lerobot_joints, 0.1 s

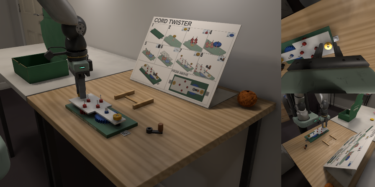R joints -8 15 -1 129 0 36 20, 415 44 49, 0 0 -100, 24 97 0, 35. Torso joints 482. Camera 49 -727 383, 59 72 -38, 77 -64 -2
{"j1.pos": -7.9, "j2.pos": 15.0, "j3.pos": -1.2, "j4.pos": 128.8, "j5.pos": 0.3, "j6.pos": 36.3, "j7.pos": 20.2, "grip.pos": 31, "t1.pos": 482.4}

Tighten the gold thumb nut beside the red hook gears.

{"j1.pos": -3.1, "j2.pos": 14.9, "j3.pos": 4.0, "j4.pos": 128.9, "j5.pos": -2.0, "j6.pos": 36.2, "j7.pos": -4.1, "grip.pos": 31, "t1.pos": 482.4}
